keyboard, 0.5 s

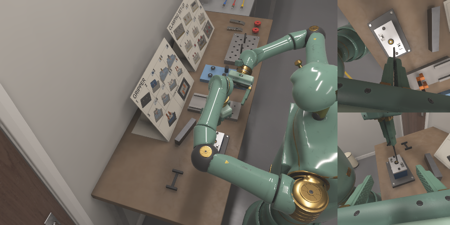R 204 1042 952, -46 37 -81, -87 -1 49, 90. L 127 1042 826, -2 100 0, -49 -1 87, 4. Base. Camera 1219, -5 76 65, 100 7 0

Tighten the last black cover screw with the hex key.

L> d8 f1 w24 q47 x4
